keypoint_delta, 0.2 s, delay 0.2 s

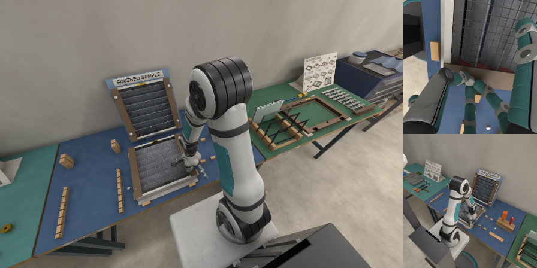R -54 780 409, 1 100 0, 37 0 93, 11, tips 0 -14 146, 102 -33 138, 8 11 146, -8 11 146, -102 -33 138. Base. Camera 846, 0 76 64, 100 0 0

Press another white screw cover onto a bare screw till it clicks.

R500506500504500511496500489t500514492i490503506m493490493r508489492l505501504 B500500500
